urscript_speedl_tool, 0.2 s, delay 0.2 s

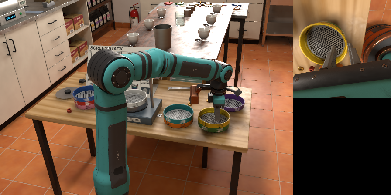R 281 779 1169, 0 100 1, -11 1 -99, 30. Base. Camera 876, -3 49 87, 100 6 0

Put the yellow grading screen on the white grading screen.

speedl(in_tool([0.000, 0.000, 0.000, 0.00, 0.00, 0.00]), a=5)
rq_move(185)
set_base([0.000, 0.000, 0.00])
